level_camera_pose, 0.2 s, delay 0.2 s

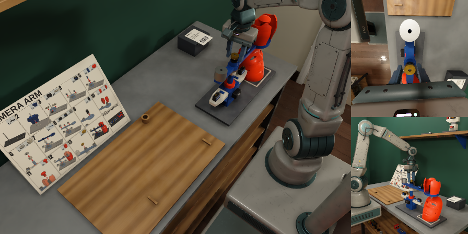R 216 696 843, 1 100 0, -84 1 55, 38. Base. Camera 946, 0 78 63, 100 0 0
R554674461501600500416501555038 B500500500

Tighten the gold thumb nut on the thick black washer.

R554674461501600501402501481038
